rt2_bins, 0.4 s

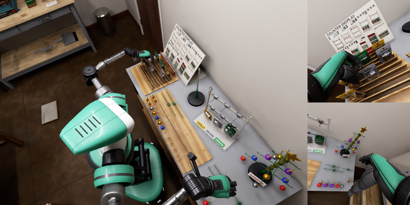R 506 -309 433, 0 0 -100, 100 0 0, 96, tips 15 -12 123, 21 106 124, 4 106 125, -13 107 122, -28 104 102. L 299 684 135, 21 -7 -97, -93 -31 -18, 17, tips 15 -31 125, 23 -63 126, 6 -62 125, -10 -40 66, -22 -39 60. Base. Camera 354 -392 1301, -5 51 -86, 98 -12 -13

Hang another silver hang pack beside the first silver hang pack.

0 128 128 128 128 128 128 0 128 128 128 128 128 128 128 128 128 128 128 128 128 128 128 132 129 112 128 128 128 210 128 128 128 128 128 128 128 128 128 128 128 128 128 128 128 128 128 128
